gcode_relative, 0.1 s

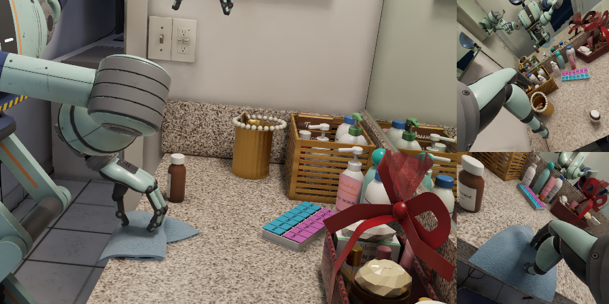R 362 4 34, 7 0 -100, 100 0 7, 40, tips 15 20 124, 21 74 125, 4 75 125, -13 75 121. L 427 329 428, 0 0 -100, -100 0 0, 96, tips 15 12 123, 21 -106 124, 4 -106 125, -13 -107 122. Camera 553 -935 514, -3 95 -32, 100 6 8

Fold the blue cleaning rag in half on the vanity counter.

T1 G91 G1 X0.3 Y0.2 Z-6.6 A0.0 B0.0 C0.0 S29.7
T1 M100 (index) 0.0 -2.5 0.0
T1 M100 (middle) 0.0 -2.3 -0.5
T1 M100 (ring) 0.0 -1.1 0.1
